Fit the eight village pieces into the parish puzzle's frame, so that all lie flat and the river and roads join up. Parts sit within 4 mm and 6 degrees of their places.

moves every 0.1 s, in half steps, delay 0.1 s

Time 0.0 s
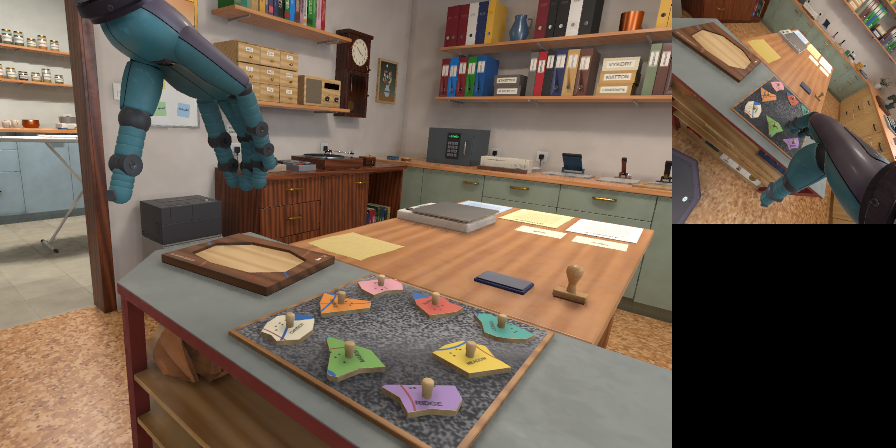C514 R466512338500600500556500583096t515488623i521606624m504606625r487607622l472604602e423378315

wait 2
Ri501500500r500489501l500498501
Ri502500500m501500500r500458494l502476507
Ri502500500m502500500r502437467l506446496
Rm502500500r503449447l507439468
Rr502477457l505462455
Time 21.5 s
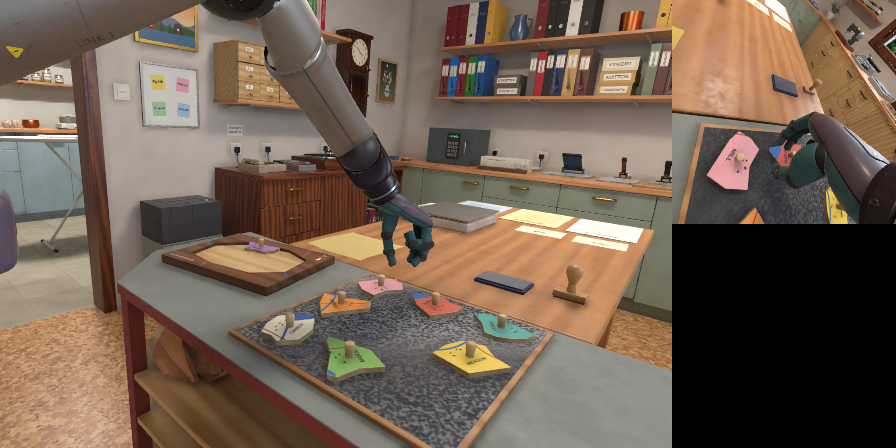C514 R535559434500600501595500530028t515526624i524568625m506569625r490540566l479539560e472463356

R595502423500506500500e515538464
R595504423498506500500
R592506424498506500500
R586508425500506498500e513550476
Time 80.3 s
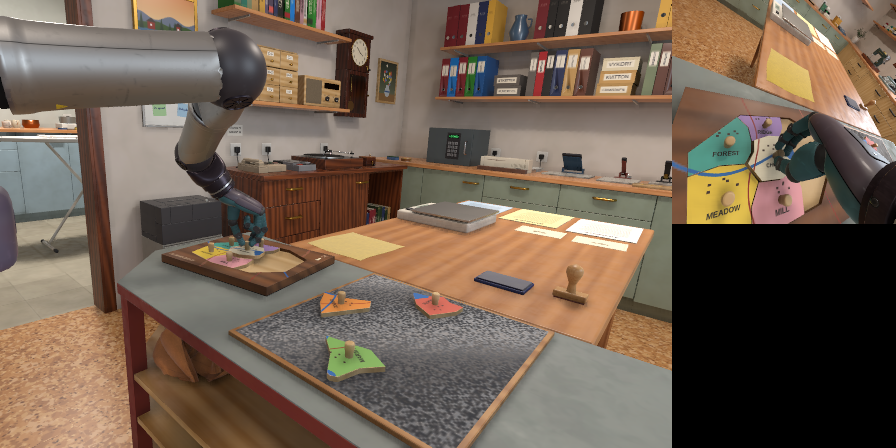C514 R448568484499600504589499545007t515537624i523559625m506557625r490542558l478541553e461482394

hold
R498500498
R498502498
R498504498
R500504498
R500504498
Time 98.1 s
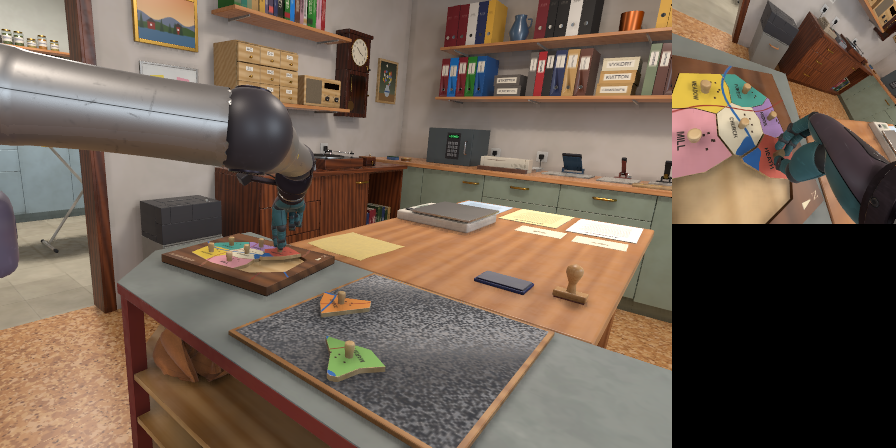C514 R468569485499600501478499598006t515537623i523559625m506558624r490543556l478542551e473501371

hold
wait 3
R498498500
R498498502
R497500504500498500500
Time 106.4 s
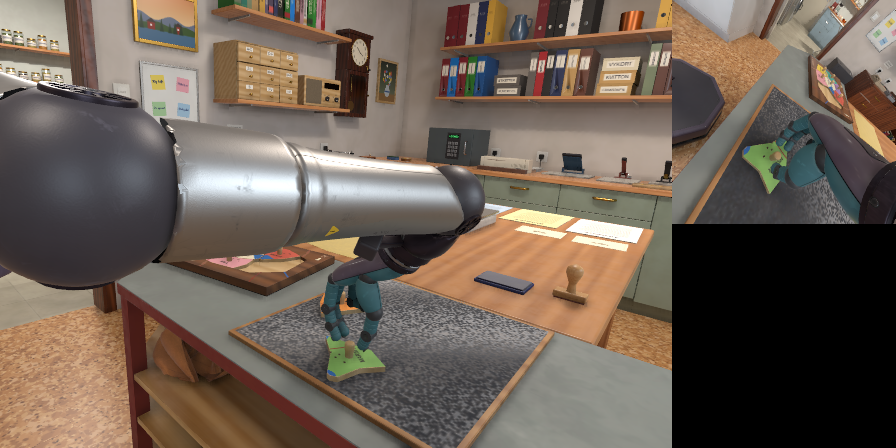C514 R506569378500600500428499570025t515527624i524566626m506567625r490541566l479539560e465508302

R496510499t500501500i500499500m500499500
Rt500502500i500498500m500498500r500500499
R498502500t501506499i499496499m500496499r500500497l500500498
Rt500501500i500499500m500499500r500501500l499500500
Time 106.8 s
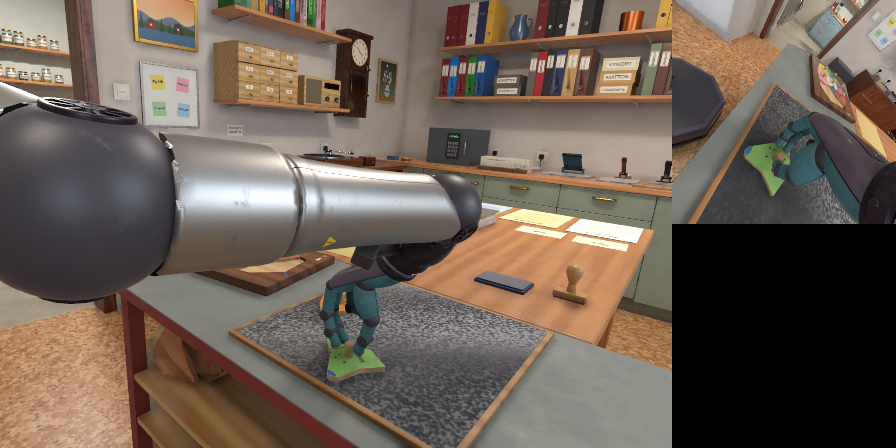C514 R506571378500600500428499570019t515530624i524564625m506564625r490540566l479539560e465509302

Rt500504499i500498499m500498499r500501499l500500499
Rt500499501i500501501m500501501r500500501l500500501
Rt500503500i500499500m500498500r500500499l500500499
Rt499501501i500498501m500497501r500500501l500500501
Rt500503500i500496500m500496500r500500501
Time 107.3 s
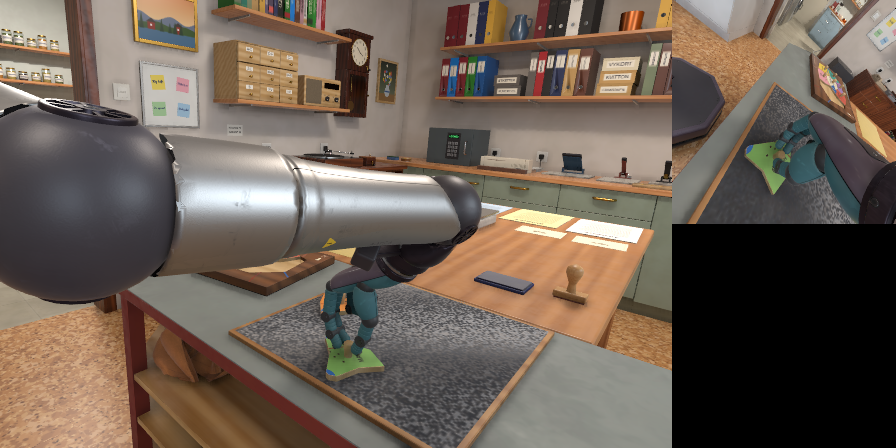C514 R506571378500600500428499570013t516534624i524561625m506561625r490540565l479539559e465510302

Rt500503500i500496500m500496500
Rt500504500i500495500m500495500
Rt500499500i500495500m501500500
Rt500502499i500499499m500499499
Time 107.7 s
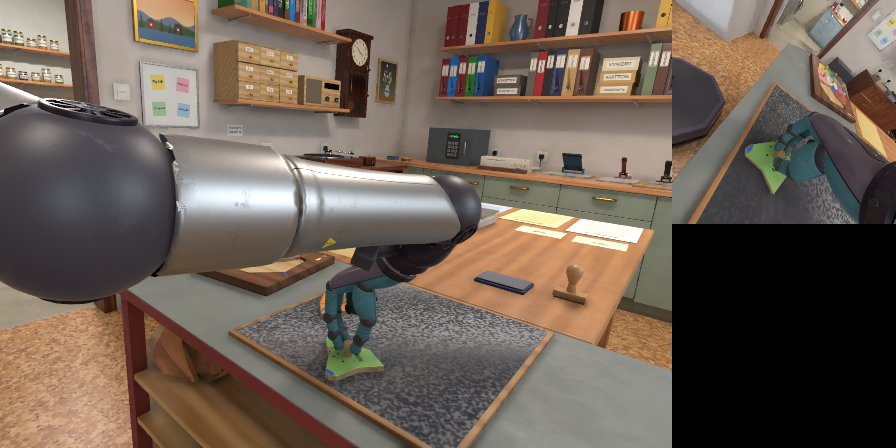C514 R506571378500600501428499570008t515535625i524557626m506558626r490540566l479539560e465510302

Rt501507498i499498499m500497498r500500498l500500498
Rt501508498i499500499r500500497l501500497
Rt501506498i499499499
Ri500498499r500500497l501501497
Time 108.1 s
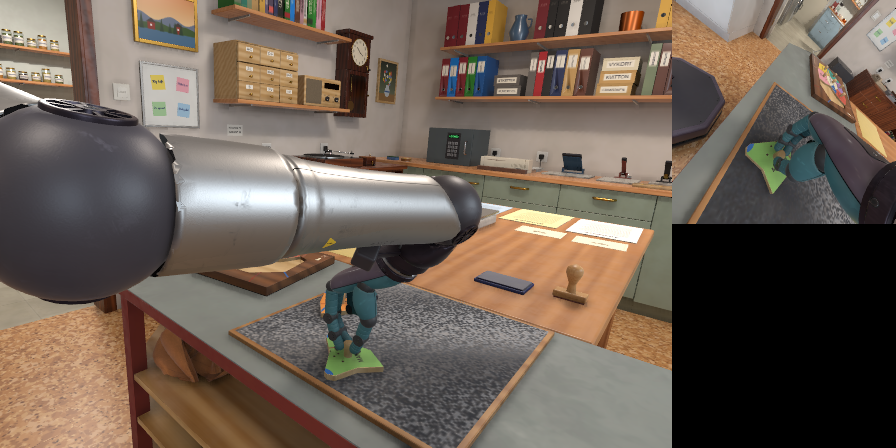C514 R506571378500600500428499570007t515536624i523557625m506558625r490540564l479539557e465510302

Rt500505499r500500497
Rl500500498
Rr500501498l500500498
hold
Rt500506498r500501498l500501499
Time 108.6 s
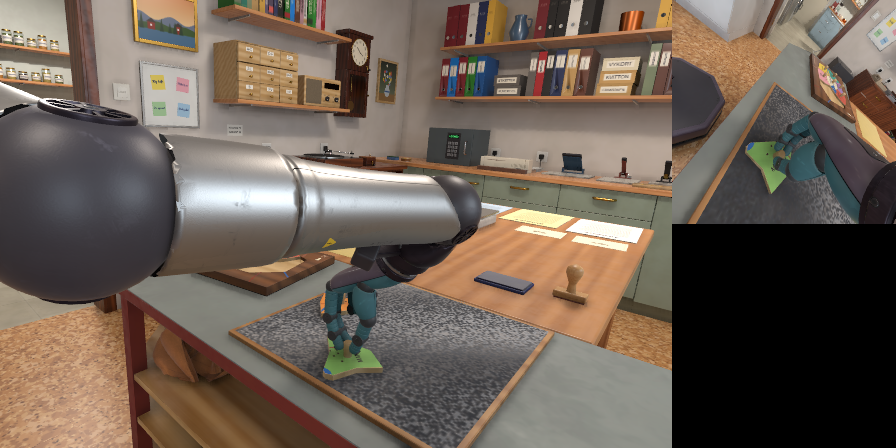C514 R506571378500600500428499570006t516536624i524557625m506558625r490541559l479540553e465510302

Rl500501499
Ri499497499r500501498
hold
Rm500496498
Rl500501499
R498490500r499501499
R498480500
R495462505500502500500
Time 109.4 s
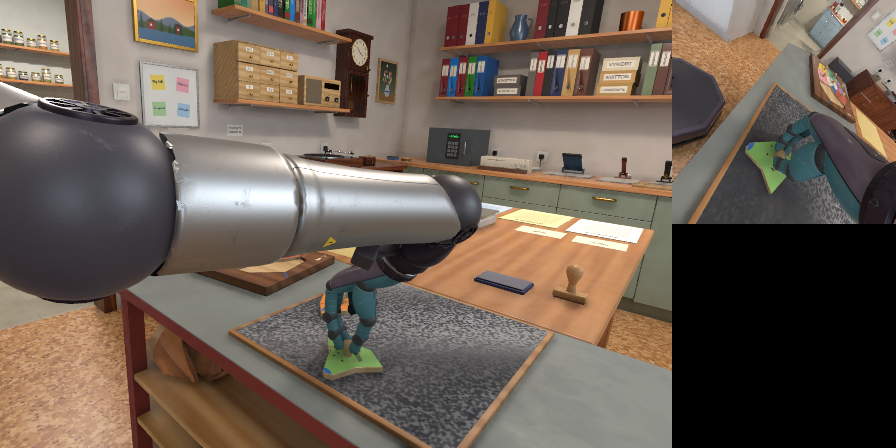C514 R506571378500600500428499570006t516536624i524557625m507558625r490542557l478542552e465509302

R489450512500506500500e499482494
R483448525500518500500t499507498
R477456532500528500500
R476464540500538500500r500500499l500500499
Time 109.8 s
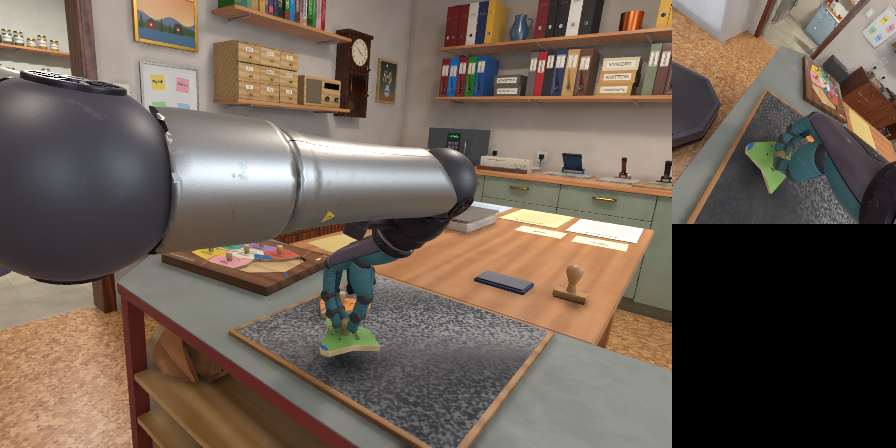C514 R504563381500600500433500574006t515536624i524557625m507558625r490543557l478542552e465506301

R473470544500542500500
R472474548500544500500e487492475
R470478547500546498500
R470482549500546498500
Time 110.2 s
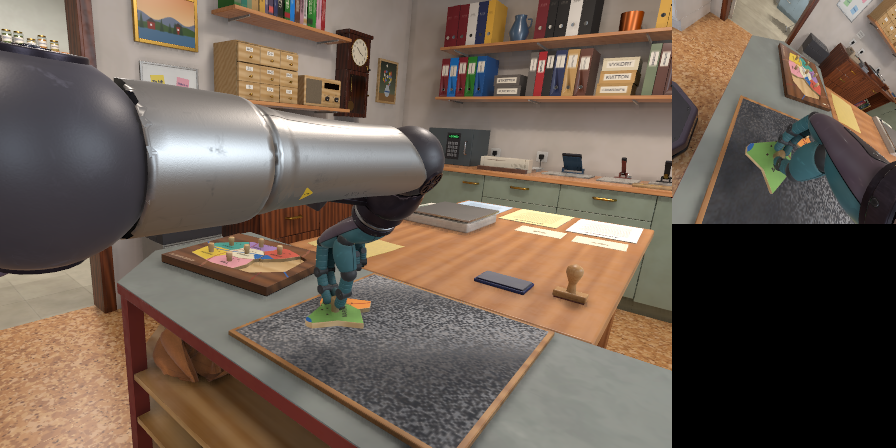C514 R500559389500600500453500588006t515536624i524557625m507558625r490542556l478542551e463504297

R468482549500546498500
R468486551502546500500e496478491
R467486553502546500500
R469488553502546500500
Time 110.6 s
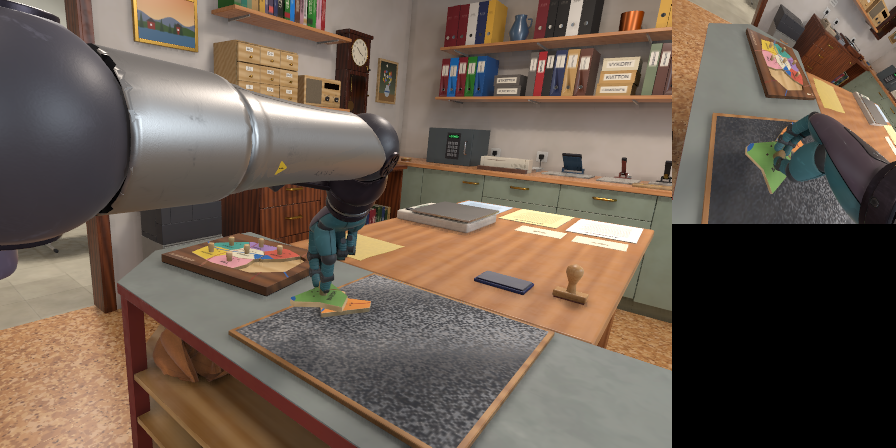C514 R495556397500600500478500598006t515536624i524557625m507558625r490542556l478542551e462500294

R469488553500544498500e509454508
R472490552500544498500
R472490552500546498500e514446523
R470494551502546500500t501508497
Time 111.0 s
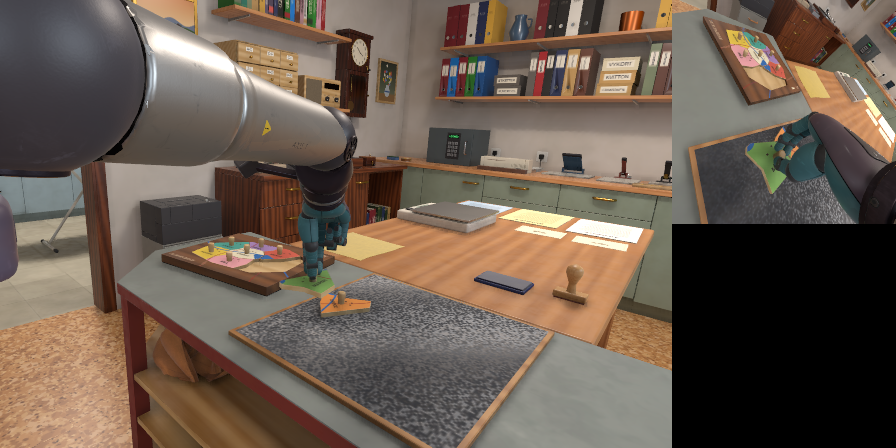C514 R491554406501600499505501600006t515536624i524557625m507558625r490542556l478542551e463493295

R467496553502546500500
R465498552502546500500e521444547
R466496550500546500500
R466496550500546498500
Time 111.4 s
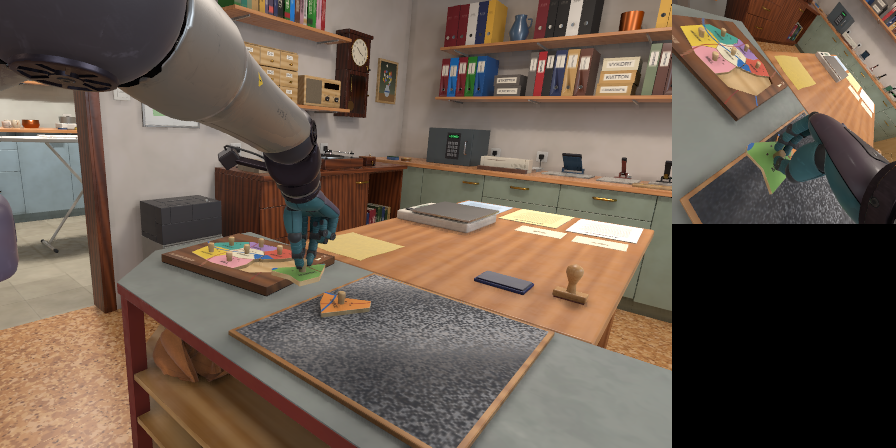C514 R485554416500600499535500594006t516537624i524557625m507558625r490542556l478542551e467481304

R467496553500546498500
R469496555502546498500e529506569
R471498555502546500500
R469498553502546500500
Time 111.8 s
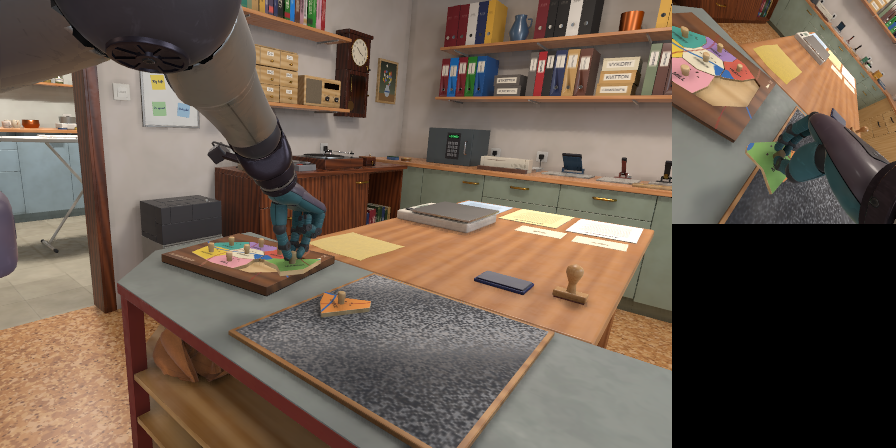C514 R481554424501600499555500583006t516537624i524557625m507558625r490542556l478542551e471479312

R469500553500546498500t500507498m499495498
R469498553500546498500
R469500553500546498500e519516601
R469500553500546498500
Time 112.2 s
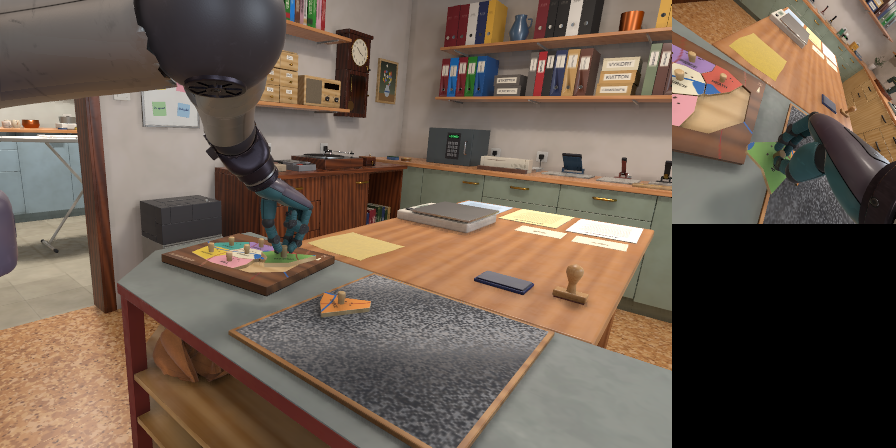C514 R475554434501600500578500563006t516537624i524557625m506558625r490542556l478542551e476482331

R467502553500546500500
R467502553500546500500
R468506551500546500500e497518611
R468508549498546498500
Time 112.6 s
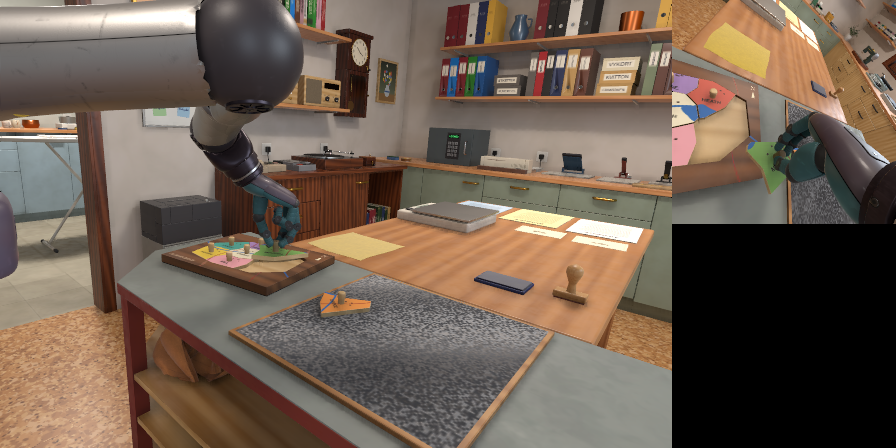C514 R470555443500600500592500539006t516537624i524557625m506558625r490542556l478542551e477485349

R468510549498544498500
R468508547500542500500e482524601
R470510547500542500500
R472514548500536500500
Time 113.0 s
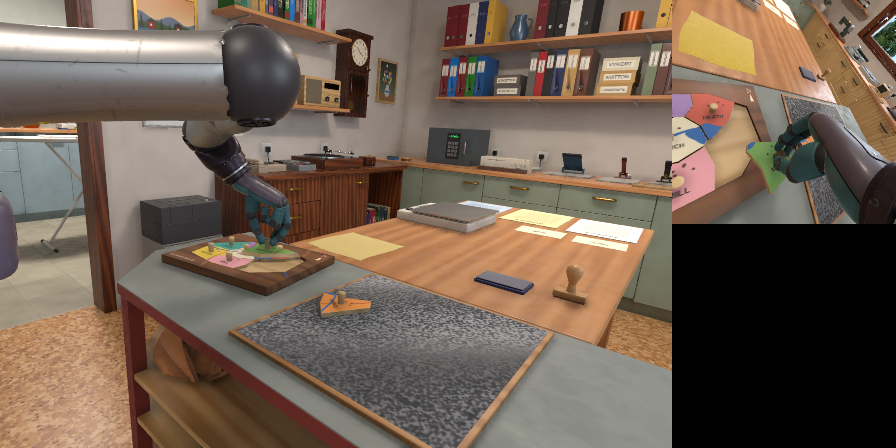C514 R465556451501600499598500517006t516537624i524557625m506558625r490542556l478542551e475487363

R470522551500530498500
R472528550
R475534544e476528559
R482536529500502500500
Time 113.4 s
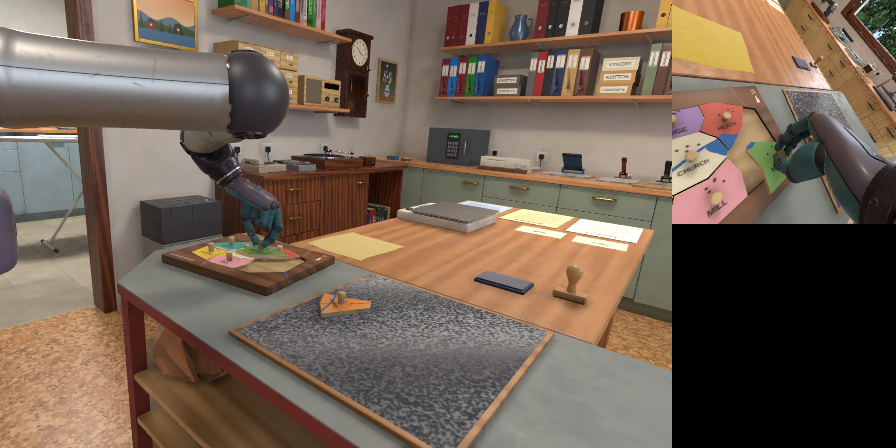C514 R461560460501600499600499501006t516537624i524557625m506558625r490542556l478542551e471491377

R489534516t499507498
R495526507
R498520502
hold
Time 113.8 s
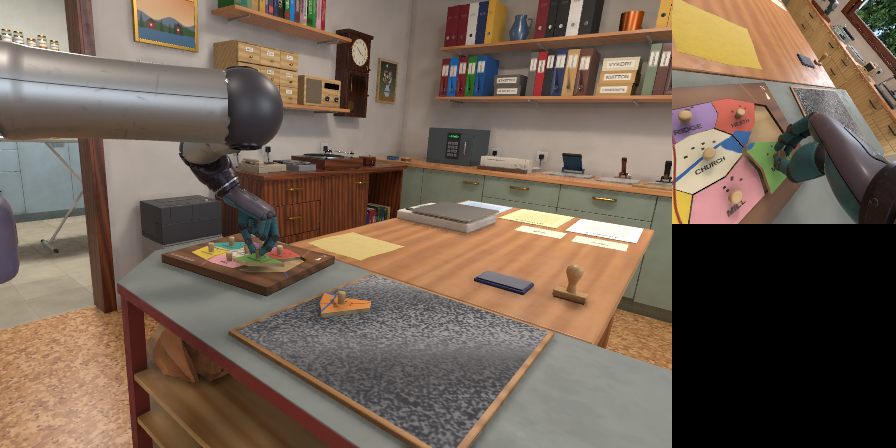C514 R459566463501600499600499501006t515537624i524557625m506558625r490542556l478542551e468495382

hold
R500500498
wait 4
R501500496
hold
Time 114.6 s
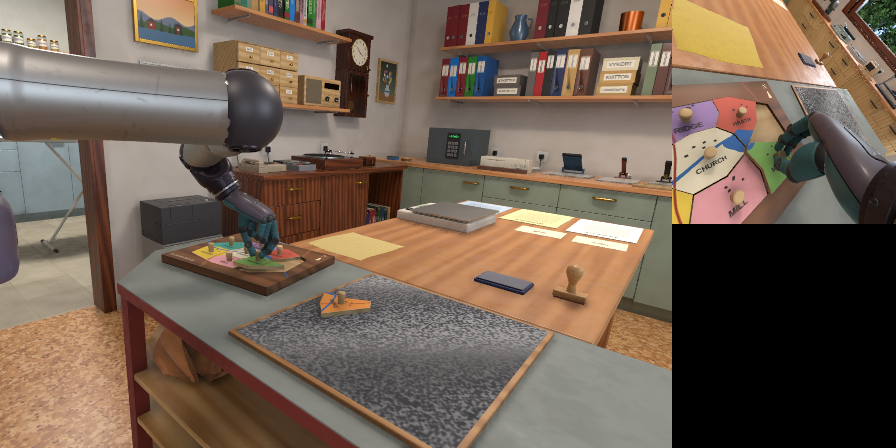C514 R459567463501600499600499501006t515537624i524557625m506558625r490542556l478542551e468496383

hold
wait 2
R500498498500500498500
hold
R500500498501500496500
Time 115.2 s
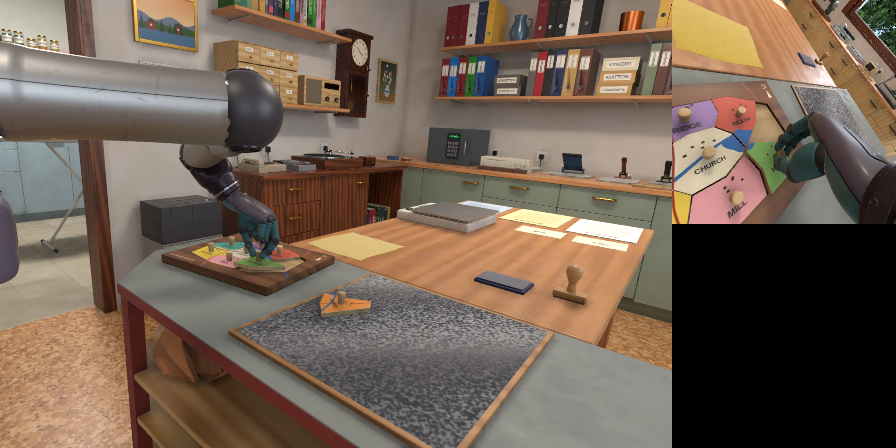C514 R459567463501600499600499501006t515537624i524557625m506558625r490542556l478542551e468496382

R498502500503498494500
R498504500
hold
R498502498
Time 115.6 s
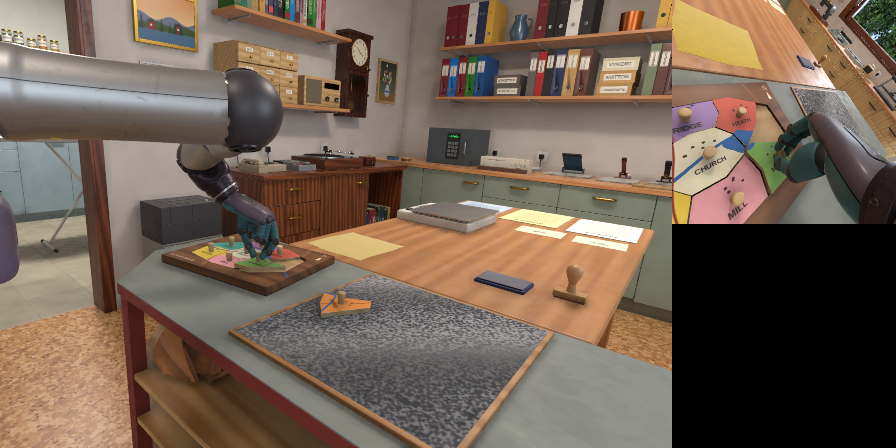C514 R459568463504600500600496502006t515537624i524557625m506558625r490542556l478542551e468496383

hold
hold
R500500498
hold
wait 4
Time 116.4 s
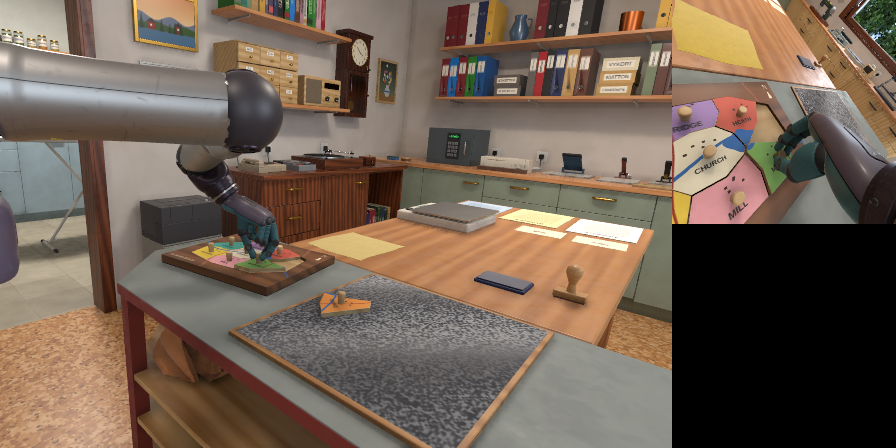C514 R459568463504600500600496502006t515537624i524557625m506558625r490542556l478542551e468496383

R500500498
R498504498
R498506498500500498500
R498506498500502498500
R498504498
R498504498
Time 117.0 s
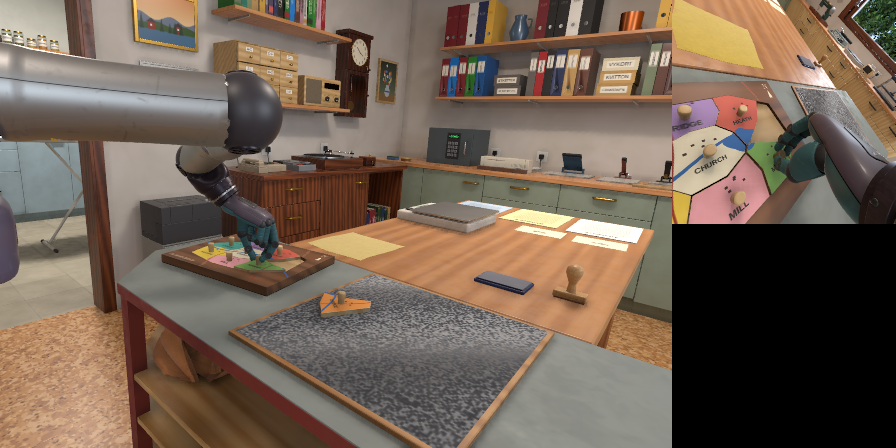C514 R459569463505600501600495501006t515537624i524557625m506558625r490542556l478542551e468496383

hold
hold
R498500500
hold
hold
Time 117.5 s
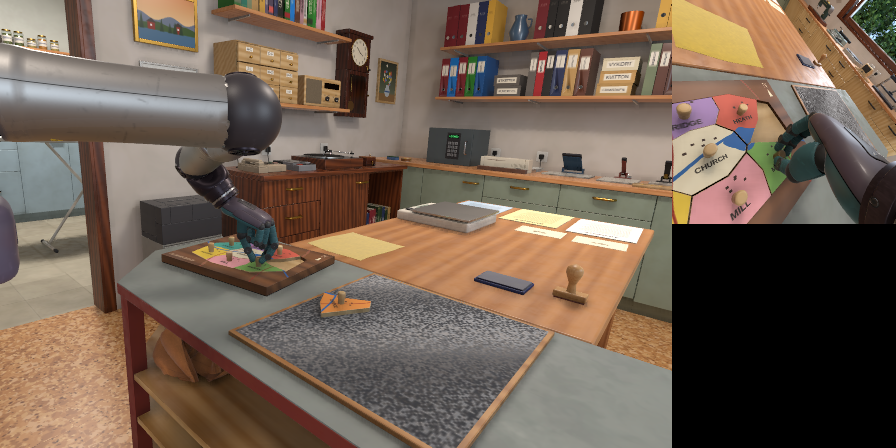C514 R459570463505600500600495501006t515537624i524557625m506558625r490542556l478542551e468497384

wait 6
R498500498t499503499i500499499m500498499
Rt501500500i500499500m500499500
Rt500498500i500502500m500502500
Rt500496500i500504500m500504500
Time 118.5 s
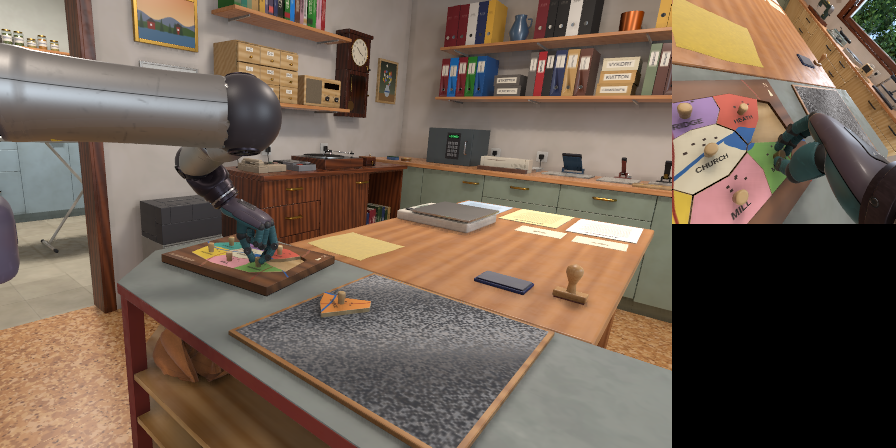C514 R459570463505600501600495501007t515536624i524557625m506558625r490542556l478542551e468497384

Ri500504500
hold
R500498498i500502500m500502500r500498503l500500502
Rt500499500r500498506l501498505
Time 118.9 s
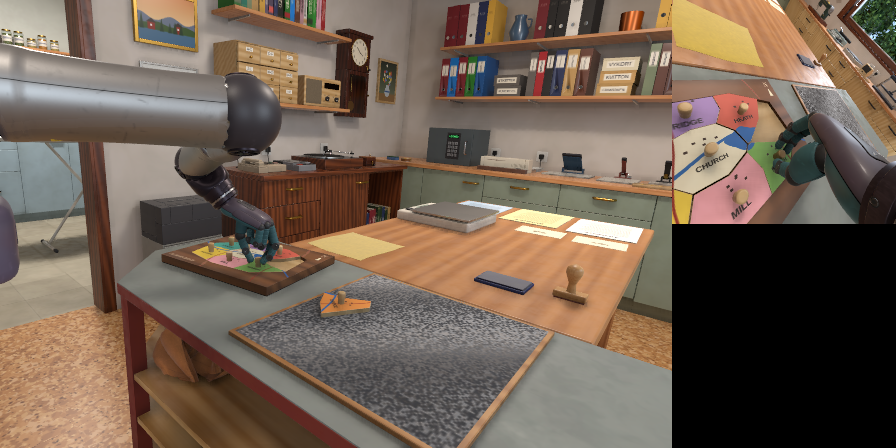C514 R459570462505600500600495501014t515532624i524561625m506562625r490542556l478542551e468497384

Rt500494500i500505500m500505500r500498506l500499503
Rr500500503l501498505
Rr500500502l501499504
Rr500500502
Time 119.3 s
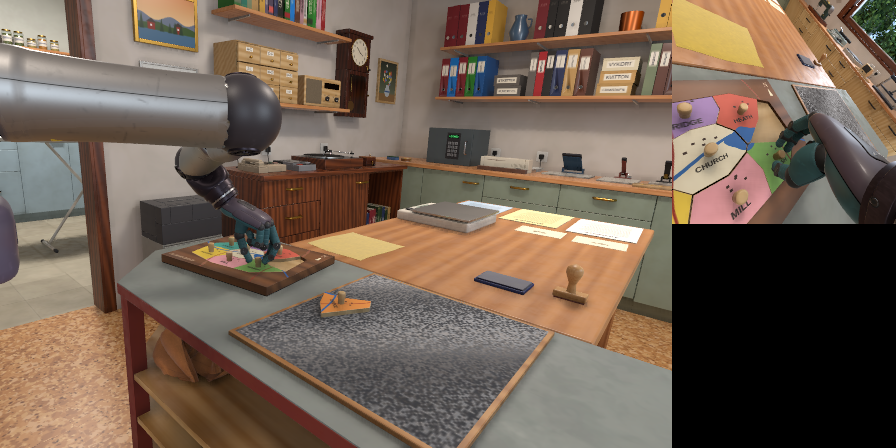C514 R459570462505600500600495501023t515528624i524565625m506566625r490540562l478540555e468497384

Ri500501500r500500502l500500502
Rr500500502
Rr500500502
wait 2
R500490498
R500480498
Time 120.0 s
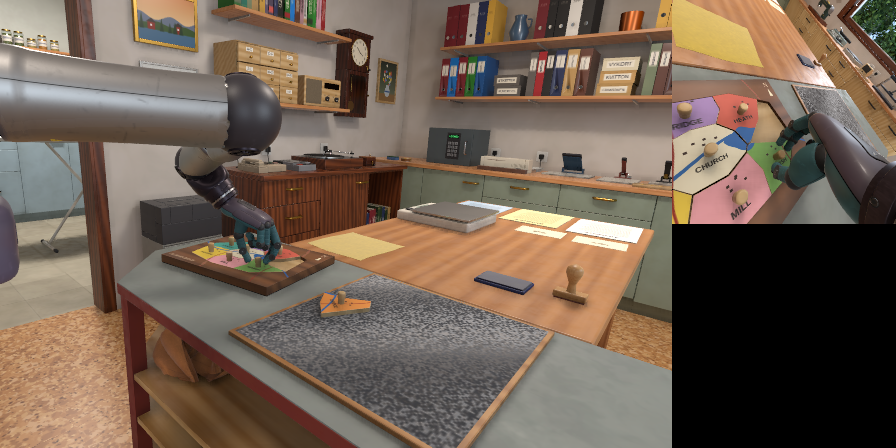C514 R459570462505600500600495501026t515526624i524567625m506567625r490540566l478539559e468497384

R508464491
R516452483500498500500m500501500
R537448465500496502500
R557450448500494502500t500499500i500501500
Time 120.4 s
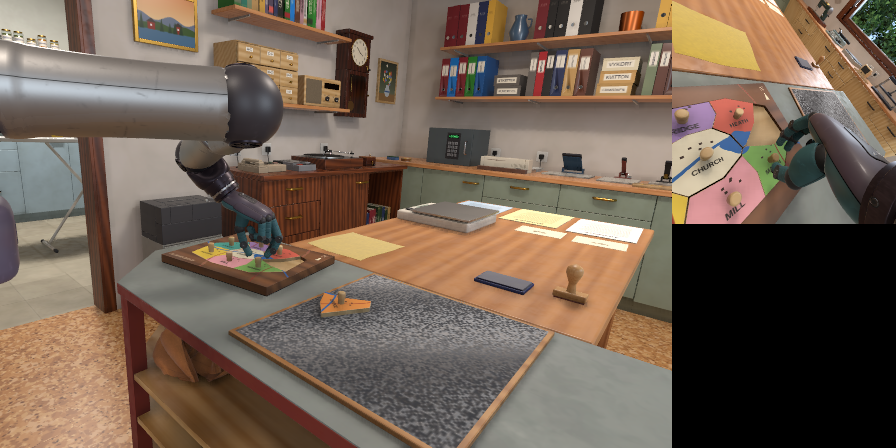C514 R460566462505600501600495501026t515526624i524567625m506567625r490540566l478539559e469493382

R577460431500494502500e535468405
R587470421500494502500
R592480416499494504500e528480385
R592490414499492504500
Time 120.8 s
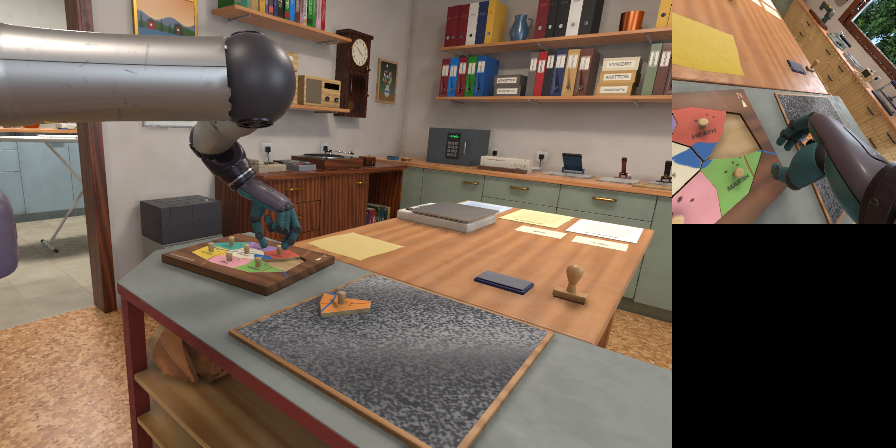C514 R473558450503600500600497505028t515526624i524568625m506568625r490540566l478539559e475486363

R590494416500492502500e514488387
R589500418500492502500
R589508421500494502500e503500401
R586516425500494502500
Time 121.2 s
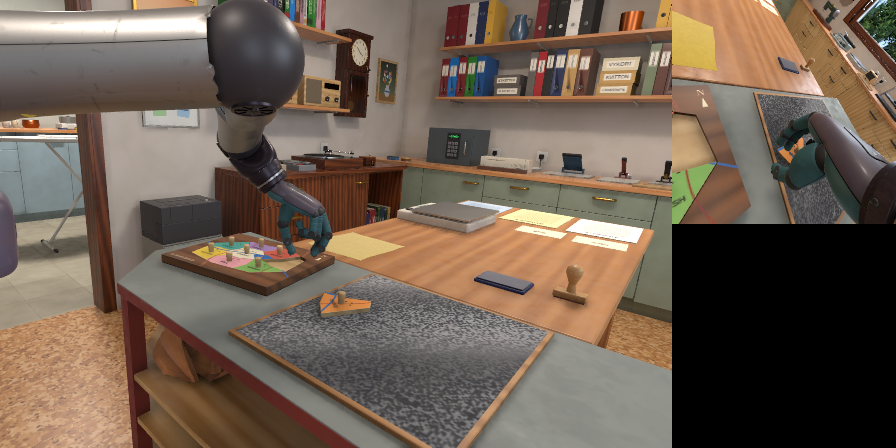C514 R487557437502600500600498509028t515526624i524568625m506568625r490540566l478539559e477484348

R576524433500494502500
R562532443500494502500
R543538459e498522459
R525540474
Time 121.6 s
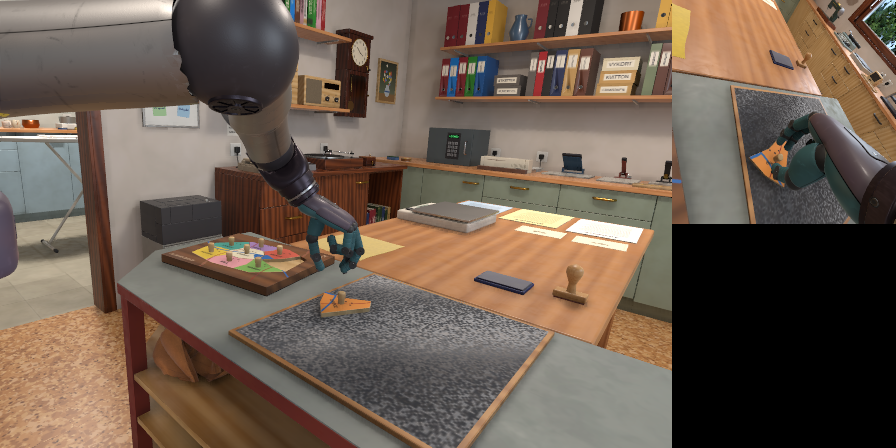C514 R501561426500600500599500513028t515526624i524568625m506568625r490540566l478539559e477485335

R511536486
R503528493
hold
hold
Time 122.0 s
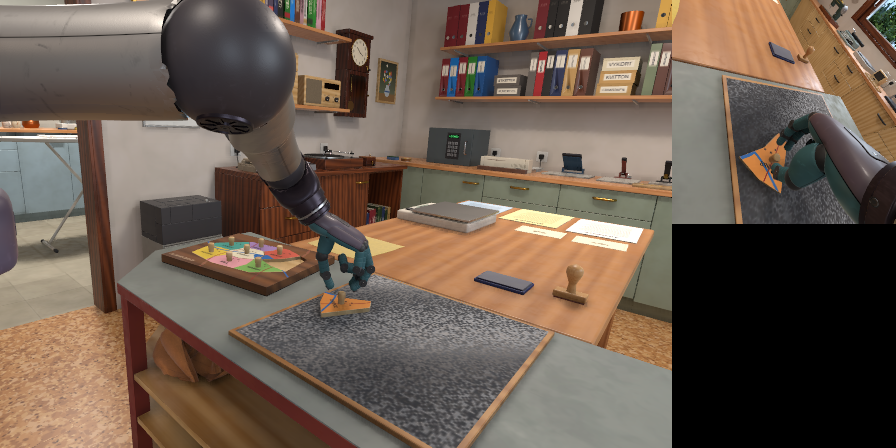C514 R504568422500600500599500514028t515526624i524568625m506568625r490540566l478539559e477488332

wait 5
R498498502
hold
hold
hold
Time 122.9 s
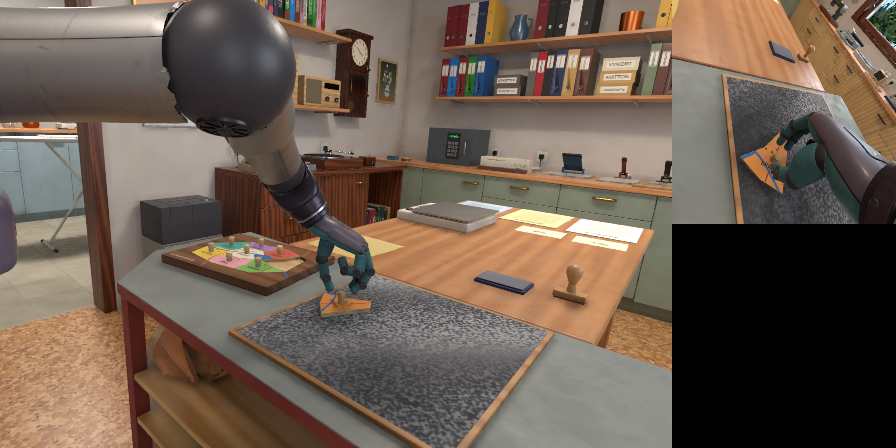C514 R504568423500600500599500514028t515526624i524568625m506568625r490540566l478539559e477489332

R496502497
R497504495
R497510493t500503500i500499500m500498500r500500499
R497514493i500497500m500496500r500500501
R497514495t500501500i500499500m500499500
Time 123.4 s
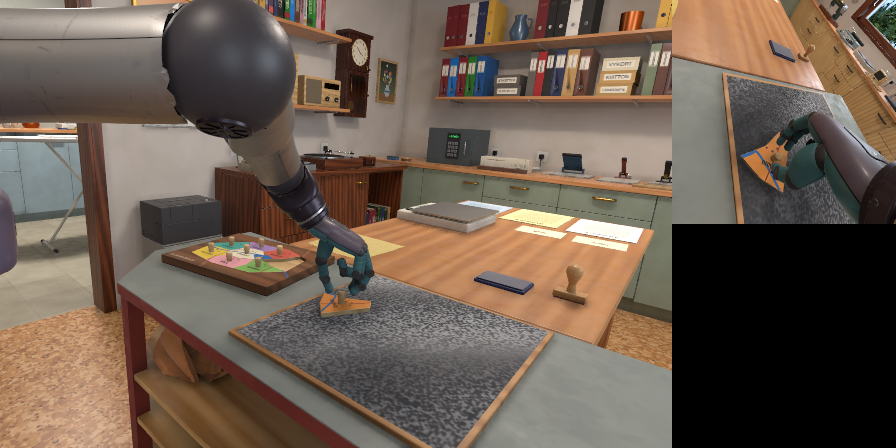C514 R504569422500600500599500514027t515526624i524568625m506568625r490540566l478539559e477489332

R496512497t500503500i499499500m500498500r500500499
Rt500501500i500498500r500500499
Rt500502500i500499500
Ri500498500r500500501
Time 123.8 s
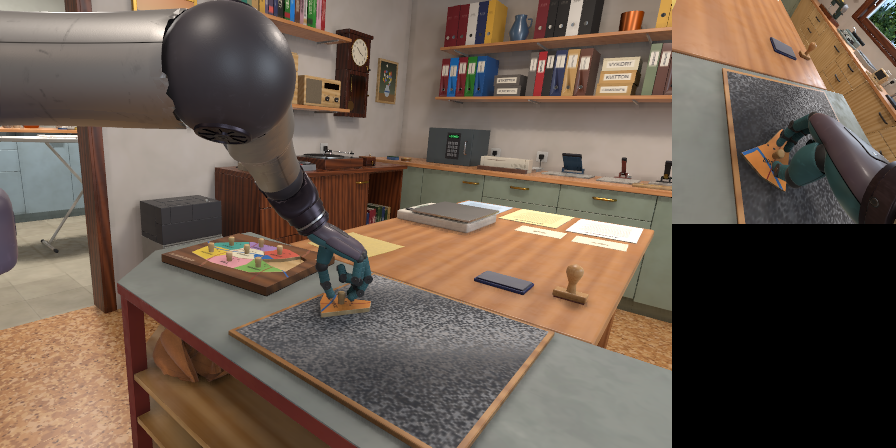C514 R504571422500600500599500514021t515529624i523566625m506565625r490540565l478539559e477490332

Rt500503500i500499500m500498500r501500500
Rt500502500i500497500r500500501
Ri500499500r500500499
Ri500499500r499500500
Rt500502500m500498500
Ri500496500m501496500r500500501
Rt500503500m501495500
Rt500503500i500496500m500495500
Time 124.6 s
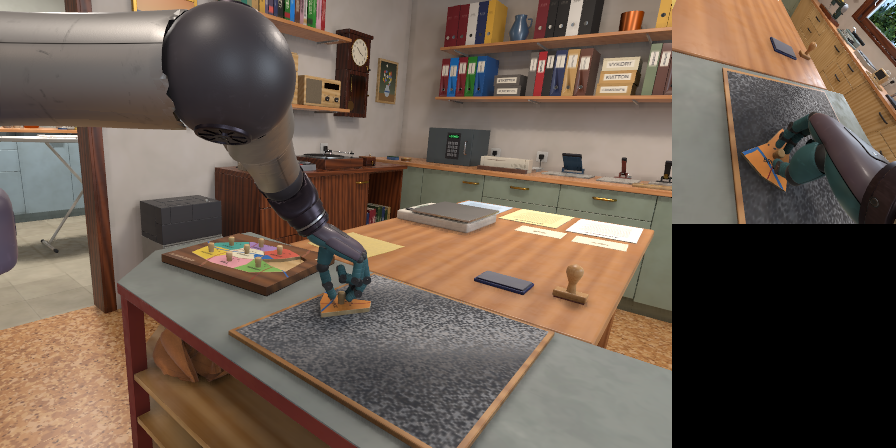C514 R504572422500600500599500514014t515533624i524562625m506561625r490540566l478539559e477490332

Ri500496500m500495500
Rt500498500i500496500m500497500
Rt500501500i499500500m500499499
Rt500506498i499499499m500498498r500500498l501500499
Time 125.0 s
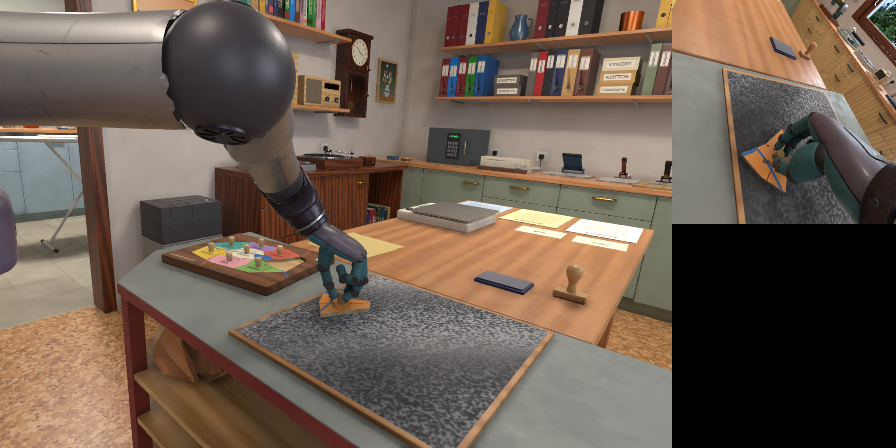C514 R504571422500600500599500514008t515533624i524558626m507556626r490540566l478539559e477490332

Rt501510497i499499499m499498498r500500497l501500497
Ri500497499
Rt500507498i500496499m500497499r500500497l501500497
Rr500500497
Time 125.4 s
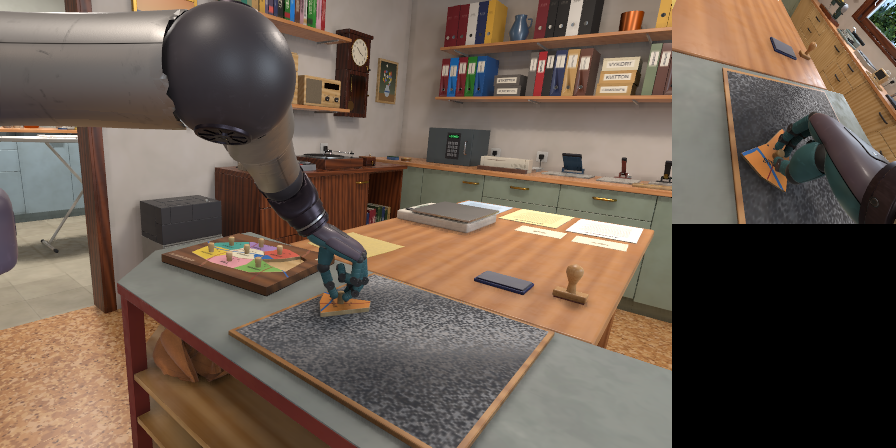C514 R504572422500600500599500514006t516536623i523559625m506555624r490540564l479539557e477490332

Rt500503499i499497499m500499500l500500498
Rr500500497l500500498
Rr500501498l500501498
Rt500504499
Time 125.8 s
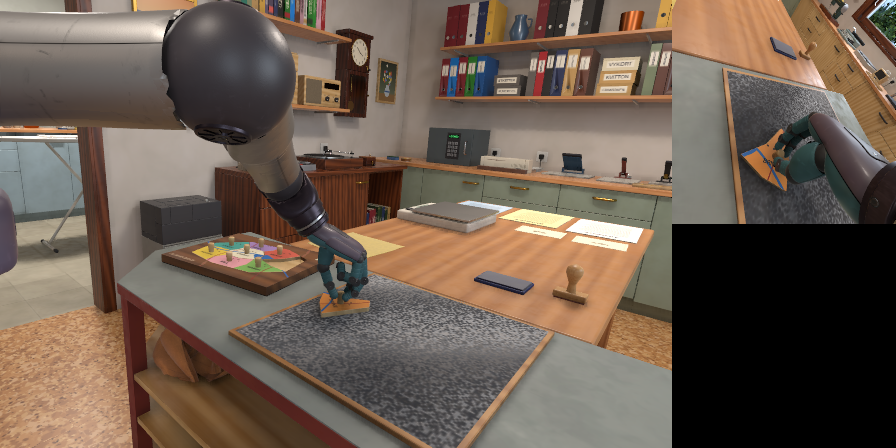C514 R504572422500600500599500514007t515535624i523558625m506555625r490540560l479540554e477490332

hold
Rr500501499
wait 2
R498490498
R498480500
R496462501500496500500e498484489
R492448511500492500500
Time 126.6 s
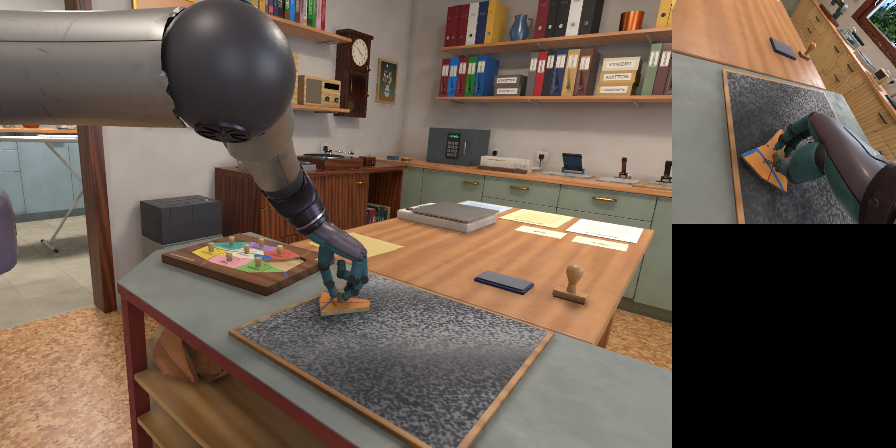C514 R504570422500600500599500514007t515535624i523558625m506555625r490541559l479540553e477489331

R480436529500482500500
R468434551500472500500
R453440572500464500500e502472531
R443452585500460500500
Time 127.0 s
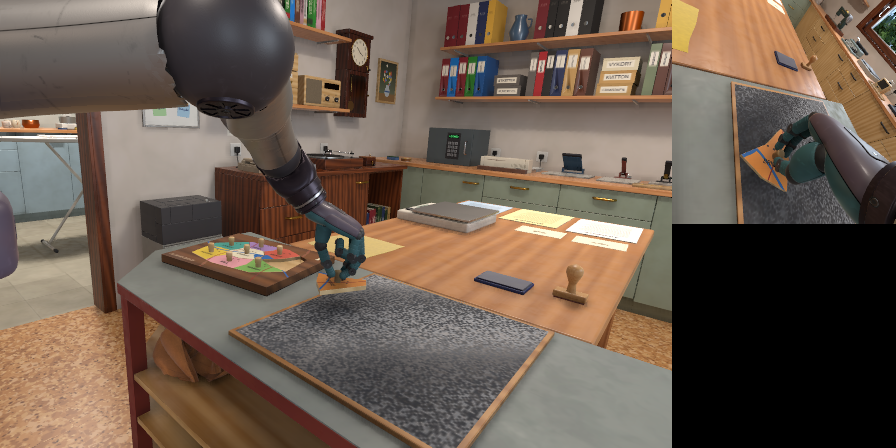C514 R501561426500600500597500522007t515535624i523558625m506555625r490541559l479540553e476484332

R437466594502458500500
R436478600502456500500e502496562
R437488602502456500500
R437494602500456500500e500512571
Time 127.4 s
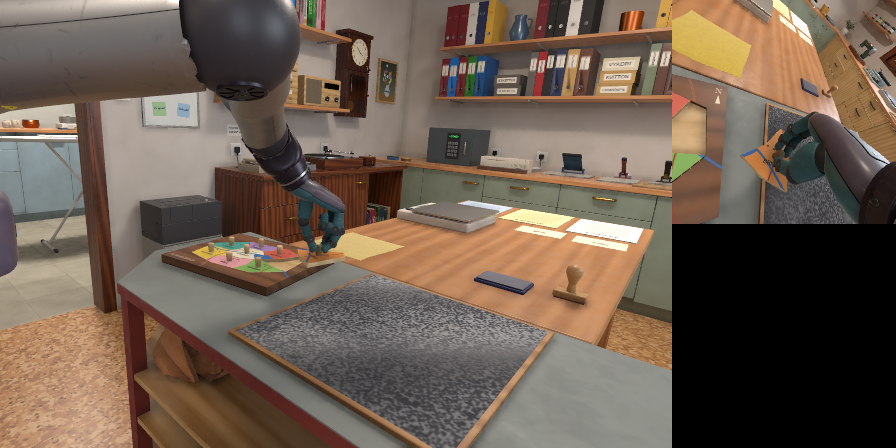C514 R490554443500600500588500548007t515535624i523558625m506555625r490541559l479540553e477482343

R438502598500458500500
R439510592500460498500
R445520583502464498500e496526564
R451528572502470500500t500505499i500496499r499501499
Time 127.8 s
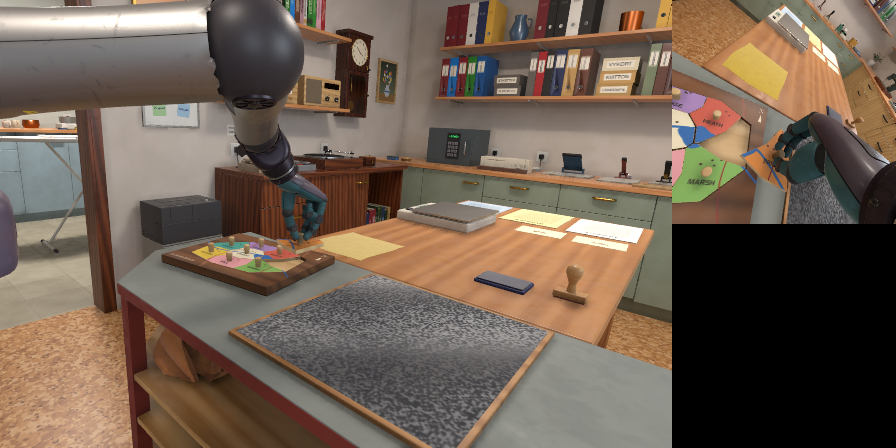C514 R480555460500600499573500568007t515535624i523558625m506555625r490541559l479540553e476484355

R463536556502480500500t500506499l500501499
R474542540500488500500r500501498
R483542523t500504499i499497499r500501499
R491538513m500499500
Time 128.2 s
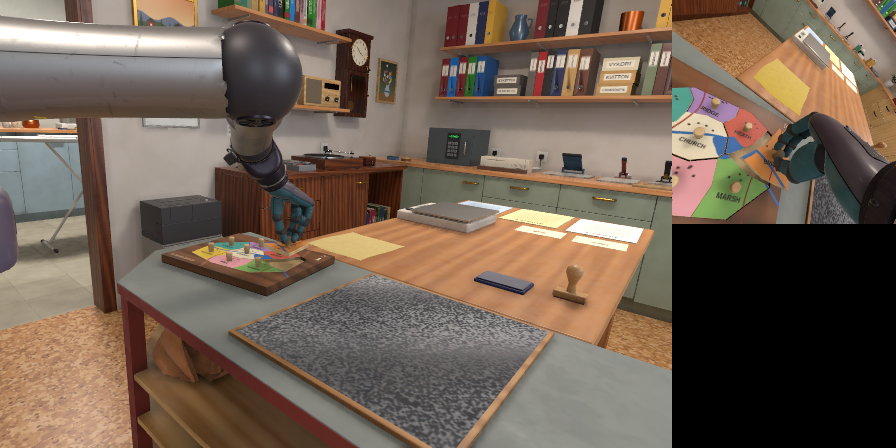C514 R474561469500600500565500576006t515536624i524558625m506556625r490542558l479541552e476488362

R497530506r500500501
R498520500l500499501
R498510498502500500500e500516498
hold
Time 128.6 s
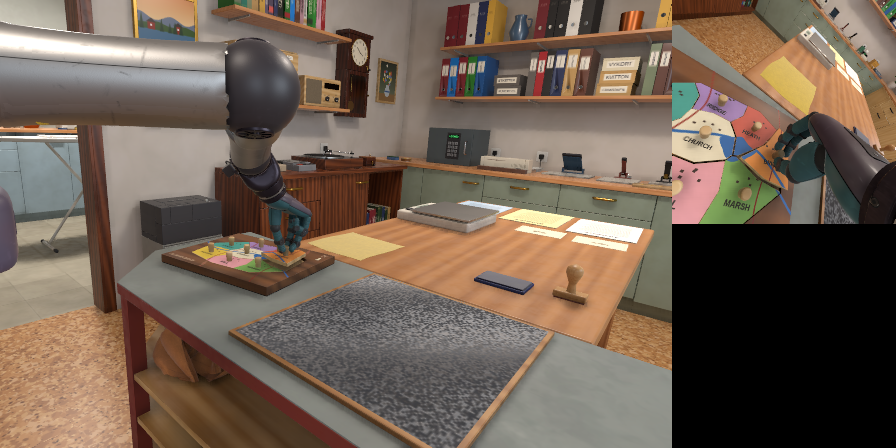C514 R473567471500600499564500577007t515535624i524558625m506556625r490542558l478541552e475491364

hold
hold
hold
hold
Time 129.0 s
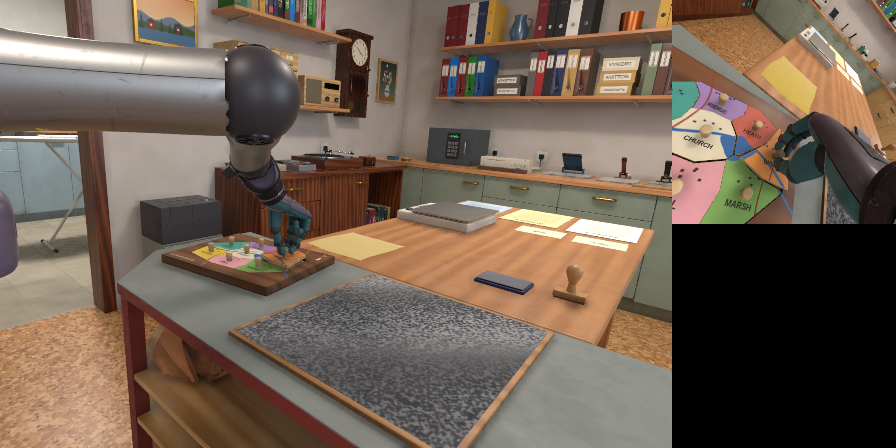C514 R473567471500600500564500577007t515535624i524558625m506556625r490542558l478540553e475492364

hold
R498500500500502498500
R498500500500504498500
R498500500499506496500
R500500500499506496500
R500500500499508494500
